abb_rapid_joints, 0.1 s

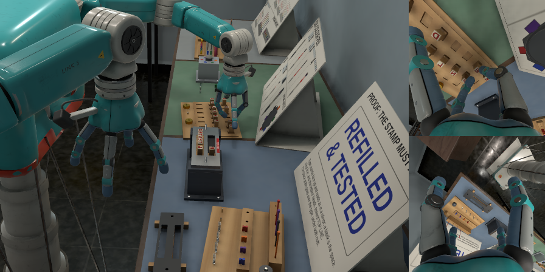R joints 78 87 -52 126 112 -99 -29, 340 -319 251, 0 0 -100, 0 100 0, 126, tips 0 -73 123, 72 0 123, 0 72 123, -72 0 123. L joints 68 56 -68 89 -96 85 55, 510 284 55, 0 0 -100, 99 16 0, 15, tips 0 14 124, 96 0 109, 0 -15 123, -96 0 109. Torso joints 455. Base. Camera 516 -965 678, -5 87 -49, 100 9 5
T_ROB_R: MoveAbsJ [78.1,86.8,-51.5,126.1,111.6,-98.9,-29.4], vmax, fine, tool0;
T_ROB_R: g_MoveTo 126.1;
T_ROB_R: Set_thumb [0.0,-72.6,123.2];
T_ROB_R: Set_index [72.4,0.0,123.3];
T_ROB_R: Set_middle [0.0,72.4,123.3];
T_ROB_R: Set_ring [-72.4,0.0,123.3];
T_ROB_L: MoveAbsJ [68.4,55.7,-67.6,88.7,-96.1,84.7,55.2], vmax, fine, tool0;
T_ROB_L: g_MoveTo 15.5;
T_ROB_L: Set_thumb [0.0,14.3,123.6];
T_ROB_L: Set_index [96.1,0.0,108.5];
T_ROB_L: Set_middle [0.0,-14.6,123.2];
T_ROB_L: Set_ring [-95.7,0.0,109.1];
Set_torso [455.2];
Set_base [0.0,0.0,0.0];

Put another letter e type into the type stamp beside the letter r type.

T_ROB_L: MoveAbsJ [67.9,55.3,-67.8,88.1,-96.6,84.1,55.0], vmax, fine, tool0;
T_ROB_L: g_MoveTo 17.4;
T_ROB_L: Set_thumb [0.0,16.3,123.6];
T_ROB_L: Set_index [96.3,0.0,108.3];
T_ROB_L: Set_middle [0.0,-14.7,123.2];
T_ROB_L: Set_ring [-96.7,0.0,108.4];
Set_base [0.1,0.0,0.0];
